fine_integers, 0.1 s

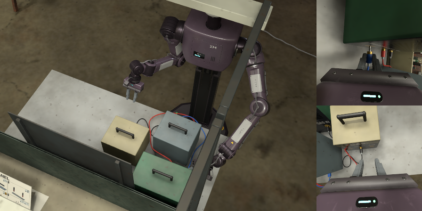R 391 -342 240, 43 -3 -90, -8 -100 0, 34. L 636 96 63, 37 -70 -62, -3 -67 74, 16. Base. Camera 1442 220 2046, -50 -19 -85, -36 93 0
39082,-34158,24018,30469,-1216,6945,3359,63628,9611,6284,22664,1640,4452,1649,0,0,0

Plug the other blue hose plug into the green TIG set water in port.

39153,-34163,23996,30472,-1213,6936,3359,63822,9542,6188,22681,1664,4445,38,19,-3,-2
